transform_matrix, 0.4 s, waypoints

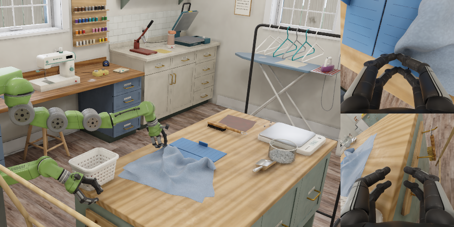R 535 265 939, 66 53 -53, 28 -83 -48, 28, tips 19 -22 146, 18 22 147, -18 22 147, -18 -22 147. L 410 851 942, 18 34 -92, 33 -90 -27, 0, tips 18 5 146, 18 -8 146, -18 -3 147, -18 6 147. Camera 1706 -711 1924, -58 73 -36, 77 64 5
right matrix: 0.701 0.282 0.655 0.535 -0.166 -0.829 0.534 0.265 0.694 -0.483 -0.534 0.939; gripper: 0.028; thumb: 0.019 -0.022 0.146; index: 0.018 0.022 0.147; middle: -0.018 0.022 0.147; ring: -0.018 -0.022 0.147
left matrix: 0.926 0.332 0.178 0.410 0.260 -0.905 0.338 0.851 0.273 -0.267 -0.924 0.942; gripper: 0.000; thumb: 0.018 0.005 0.146; index: 0.018 -0.008 0.146; middle: -0.018 -0.003 0.147; ring: -0.018 0.006 0.147

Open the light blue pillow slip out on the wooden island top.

left matrix: 0.885 0.378 0.271 0.427 0.195 -0.830 0.522 0.895 0.423 -0.409 -0.808 0.939; thumb: 0.018 -0.026 0.124; index: 0.018 0.036 0.111; middle: -0.018 0.043 0.107; ring: -0.018 -0.039 0.109
